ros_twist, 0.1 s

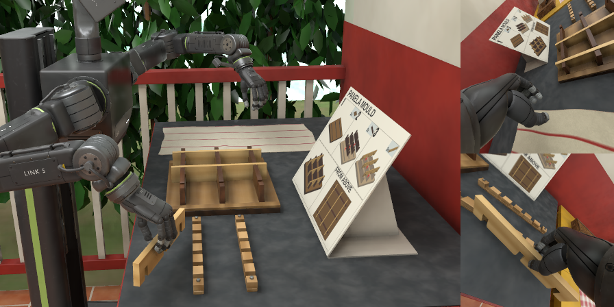R 299 -508 883, 0 0 -100, 100 -2 0, 7, tips 13 30 104, 18 51 105, 3 49 105, -10 47 102, -23 47 92. L 472 255 952, 0 1 -100, -63 77 0, 28, tips 12 -19 105, 18 -59 106, 3 -60 105, -10 -60 102, -23 -61 92. Base. Camera 480 -1431 1392, -4 94 -34, 100 4 -1

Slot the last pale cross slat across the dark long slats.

right_twist: {linear: {x: 0.000, y: 0.000, z: 0.000}, angular: {x: 0.00, y: 0.00, z: 0.00}}
right_gripper: {position: 0.000}
right_thumb: {thumb_x: 0.000, thumb_y: 0.000, thumb_z: 0.000}
right_index: {index_x: 0.000, index_y: 0.000, index_z: 0.000}
right_middle: {middle_x: 0.000, middle_y: 0.000, middle_z: 0.000}
right_ring: {ring_x: 0.000, ring_y: 0.000, ring_z: 0.000}
right_little: {little_x: 0.000, little_y: 0.000, little_z: 0.000}
left_twist: {linear: {x: 0.000, y: 0.000, z: 0.000}, angular: {x: 0.00, y: 0.00, z: 0.00}}
left_gripper: {position: 0.028}
left_thumb: {thumb_x: 0.000, thumb_y: 0.000, thumb_z: 0.000}
left_index: {index_x: 0.000, index_y: 0.000, index_z: 0.000}
left_middle: {middle_x: 0.000, middle_y: 0.000, middle_z: 0.000}
left_ring: {ring_x: 0.000, ring_y: 0.000, ring_z: 0.000}
left_little: {little_x: 0.000, little_y: 0.000, little_z: 0.000}
cmd_vel: {linear: {x: 0.000, y: 0.000}, angular: {z: 0.00}}
